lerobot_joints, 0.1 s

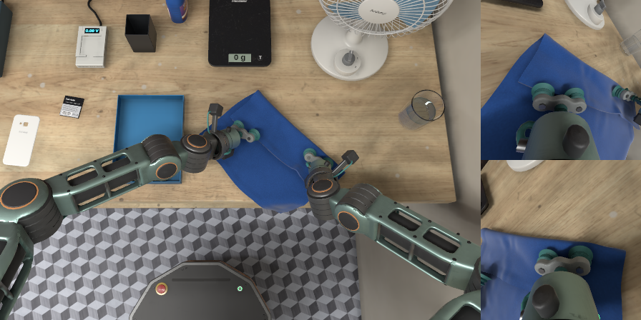R joints 68 61 73 109 15 49 133, 545 -344 888, 68 -8 -73, -35 -91 -23, 40. L joints 61 3 87 66 15 19 95, 610 -173 897, 47 -66 -59, -62 -72 31, 40. Torso joints 803. Camera 305 -145 1809, 24 -1 -97, 0 -100 1
{"right_j1.pos": 67.5, "right_j2.pos": 61.2, "right_j3.pos": 73.0, "right_j4.pos": 109.3, "right_j5.pos": 15.1, "right_j6.pos": 49.2, "right_j7.pos": 133.4, "right_grip.pos": 100, "left_j1.pos": 60.7, "left_j2.pos": 2.6, "left_j3.pos": 87.2, "left_j4.pos": 65.6, "left_j5.pos": 14.9, "left_j6.pos": 18.6, "left_j7.pos": 95.0, "left_grip.pos": 100, "t1.pos": 802.5}

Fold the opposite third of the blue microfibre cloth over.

{"right_j1.pos": 68.0, "right_j2.pos": 62.3, "right_j3.pos": 70.7, "right_j4.pos": 107.9, "right_j5.pos": 9.5, "right_j6.pos": 41.6, "right_j7.pos": 124.6, "right_grip.pos": 100, "left_j1.pos": 58.0, "left_j2.pos": 4.9, "left_j3.pos": 86.9, "left_j4.pos": 73.3, "left_j5.pos": 11.5, "left_j6.pos": 30.7, "left_j7.pos": 97.4, "left_grip.pos": 100, "t1.pos": 801.8}
